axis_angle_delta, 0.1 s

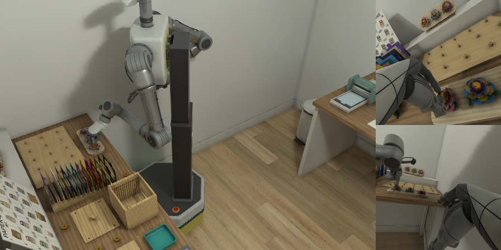R 161 -141 58, 32 54 -78, 87 16 47, 104, tips 9 -10 133, 25 112 135, 6 113 135, -11 113 131. L 359 223 42, 11 5 -99, -65 -75 -11, 0, tips 18 -40 122, 19 -63 124, 7 -48 74, -11 -45 66. Base. Camera -226 1709 1349, 3 -79 -62, -100 -4 0

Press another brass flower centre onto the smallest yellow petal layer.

right position: 0.0 0.0 0.0; thumb: 0.0 0.0 0.0; index: 0.0 0.0 0.0; middle: 0.0 0.0 0.0; ring: 0.0 0.0 0.0
left position: 0.0 0.0 -0.3; thumb: 0.1 -0.3 -0.1; index: 0.0 0.3 -0.1; middle: 0.0 0.0 0.0; ring: 0.0 0.0 0.1
base: 0.0 0.0 0.0
